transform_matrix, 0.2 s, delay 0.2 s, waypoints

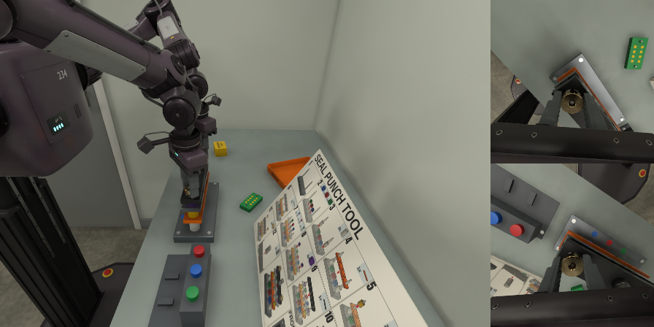R 441 -89 1016, -1 0 -100, -57 82 0, 31. L 443 96 1016, 0 0 -100, 76 -65 0, 31. Base. Camera 551 -583 1401, 4 85 -53, 100 -3 3
right matrix: -0.819 -0.574 -0.005 0.441 -0.574 0.819 -0.005 -0.089 0.007 -0.001 -1.000 1.016; gripper: 0.031
left matrix: 0.654 0.756 0.003 0.443 0.756 -0.654 0.001 0.096 0.003 0.001 -1.000 1.016; gripper: 0.031
base: 0.000 0.000 0.000

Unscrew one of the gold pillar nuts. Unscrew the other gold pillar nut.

right matrix: -0.065 -0.998 -0.005 0.443 -0.998 0.065 0.003 -0.090 -0.003 0.005 -1.000 1.015; gripper: 0.000
left matrix: -0.173 0.985 0.000 0.442 0.985 0.173 0.004 0.094 0.004 0.000 -1.000 1.016; gripper: 0.000
base: 0.001 0.000 0.000
